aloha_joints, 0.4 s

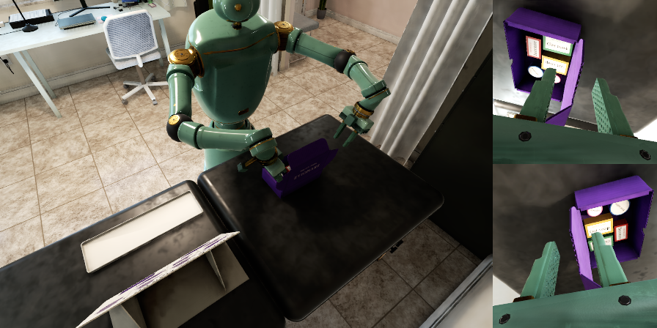R joints 91 31 -66 73 126 -110 -14, 625 -162 873, -3 34 -94, -100 1 4, 36. L joints 95 28 -72 65 133 -111 -18, 630 154 877, -10 -35 -93, 100 -2 -9, 40. Torso joints 200. Base. Camera 1070 -554 1578, -57 35 -74, 54 84 -2
[1.664, 0.493, -1.258, 1.136, 2.313, -1.938, -0.318, 0.37, 1.587, 0.549, -1.158, 1.268, 2.201, -1.926, -0.249, 0.33, 0.200, 0.000, 0.000, 0.000]

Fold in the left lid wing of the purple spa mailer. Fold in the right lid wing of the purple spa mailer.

[1.652, 0.494, -1.255, 1.143, 2.295, -1.921, -0.324, 0.37, 1.602, 0.517, -1.172, 1.191, 2.255, -1.968, -0.248, 0.33, 0.200, 0.000, 0.000, 0.000]
